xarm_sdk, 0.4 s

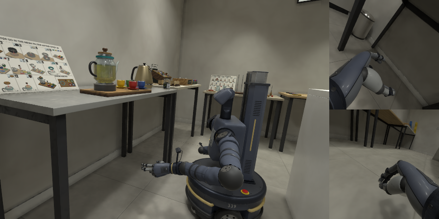R -24 -638 112, -32 -54 -78, -88 -13 46, 0, tips 15 40 124, 23 53 125, 7 52 125, -10 43 56, -22 42 51. L 499 250 398, 66 -70 -26, -72 -69 1, 88, tips 15 5 124, 24 -98 126, 7 -99 125, -10 -40 66, -21 -39 59. Base. Camera 318 1239 931, 12 -98 -19, -99 -13 7
right.set_servo_cartesian([-24.0, -638.2, 111.8, 149.5, -25.7, -67.2])
right.set_gripper_position(0)
right.move_thumb(15.1, 40.2, 124.3)
right.move_index(23.0, 53.2, 124.8)
right.move_middle(6.7, 52.3, 125.0)
right.move_ring(-10.2, 42.7, 56.0)
right.move_little(-22.1, 42.0, 51.2)
left.set_servo_cartesian([498.6, 250.4, 398.2, 178.1, -75.0, -44.6])
left.set_gripper_position(782)
left.move_thumb(14.8, 4.7, 123.9)
left.move_index(23.8, -98.4, 125.7)
left.move_middle(6.6, -98.7, 125.3)
left.move_ring(-10.0, -39.8, 66.5)
left.move_little(-21.2, -39.0, 59.2)
base.move(0.0, 0.0, 0.0)

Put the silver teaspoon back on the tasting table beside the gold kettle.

right.set_servo_cartesian([-20.7, -635.9, 124.5, 149.8, -28.2, -65.3])
right.set_gripper_position(4)
right.move_thumb(15.8, 50.1, 120.3)
right.move_index(22.0, 48.4, 122.9)
right.move_middle(6.0, 46.8, 122.2)
right.move_ring(-10.4, 42.9, 55.7)
right.move_little(-21.6, 41.5, 51.6)
left.set_servo_cartesian([498.5, 250.4, 398.4, 178.2, -75.0, -44.6])
left.set_gripper_position(784)
left.move_thumb(14.9, 5.6, 124.6)
left.move_index(23.7, -98.8, 125.6)
left.move_middle(6.6, -99.1, 126.1)
left.move_little(-20.8, -39.0, 59.4)
